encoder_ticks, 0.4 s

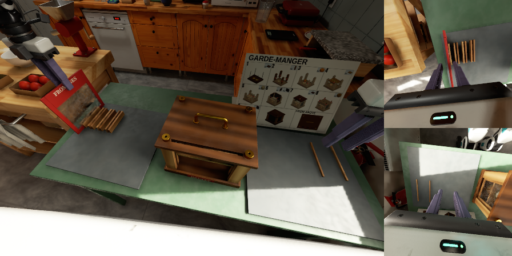R joints 91 75 -76 118 98 -103 52, 372 -347 225, 0 0 -100, 13 99 0, 36. L joints 103 45 -113 31 -74 91 -24, 560 549 199, 0 0 -100, -14 -99 0, 34. Torso joints 399. Base. Head 6 53. Camera 144 8 540, 60 6 -80, 10 -99 0
3089,2903,1186,3392,3161,874,2635,36,3218,2562,766,2398,1208,3085,1775,34,399,0,0,2048,2113,2647

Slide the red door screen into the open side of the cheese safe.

3088,2903,1186,3392,3161,874,2635,36,3218,2559,764,2397,1206,3083,1777,0,399,0,0,2048,2113,2647
